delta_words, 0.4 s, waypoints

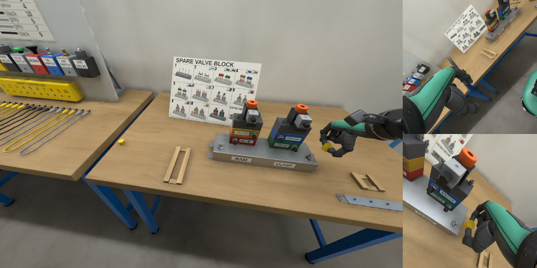R 410 321 314, 0 100 -1, 10 1 100, 8, tips 18 30 107, 18 62 109, 6 45 63, -10 43 56, -22 42 51. L -348 128 47, 0 100 -1, -40 -1 -91, 55, tips 15 -12 124, 24 -81 125, 6 -82 126, -9 -40 66, -22 -39 59. Base. Camera 429, 2 65 76, 100 -2 0

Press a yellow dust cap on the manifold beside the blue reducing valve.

R left 21 down 19 away 8 cw 2 close 8t500508496i502488493m500500501r500500500l501499500 L right 0t500500500i500499500m500500500r500500499l500500500 B500500500
